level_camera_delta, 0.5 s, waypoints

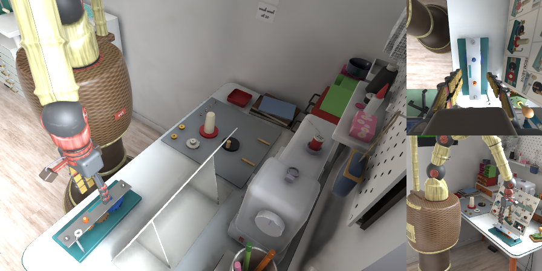R -248 656 405, 1 100 1, 84 -1 -54, 66. Base. Camera 1542, 6 71 70, 100 -8 0

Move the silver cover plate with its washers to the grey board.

R492542485499500501500 B500500500
